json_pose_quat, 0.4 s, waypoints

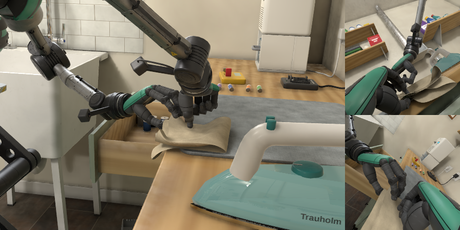R 539 80 195, 1 22 -97, 4 97 22, 0, tips 21 44 80, 17 48 125, 6 44 74, -10 40 67, -22 39 60. L 494 93 196, 83 -38 -42, -38 17 -91, 23, tips 15 -28 125, 21 -66 125, 4 -66 125, -13 -67 121, -27 -68 109. Camera 607 -720 471, -13 94 -31, 99 15 3
{"right": {"position": [0.539, 0.080, 0.195], "rotation": [0.004, 0.018, 0.993, 0.112], "gripper": 0.000, "thumb": [0.021, 0.044, 0.080], "index": [0.017, 0.048, 0.125], "middle": [0.006, 0.044, 0.074], "ring": [-0.010, 0.040, 0.067], "little": [-0.022, 0.039, 0.060]}, "left": {"position": [0.494, 0.093, 0.196], "rotation": [0.291, -0.456, 0.707, -0.455], "gripper": 0.023, "thumb": [0.015, -0.028, 0.125], "index": [0.021, -0.066, 0.125], "middle": [0.004, -0.066, 0.125], "ring": [-0.013, -0.067, 0.121], "little": [-0.027, -0.068, 0.109]}}

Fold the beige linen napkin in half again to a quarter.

{"right": {"position": [0.539, 0.080, 0.193], "rotation": [0.004, 0.018, 0.994, 0.112]}, "left": {"position": [0.492, 0.093, 0.192], "gripper": 0.007, "thumb": [0.015, -0.038, 0.125], "index": [0.021, -0.058, 0.125], "middle": [0.004, -0.059, 0.125], "ring": [-0.013, -0.057, 0.121], "little": [-0.027, -0.059, 0.109]}}
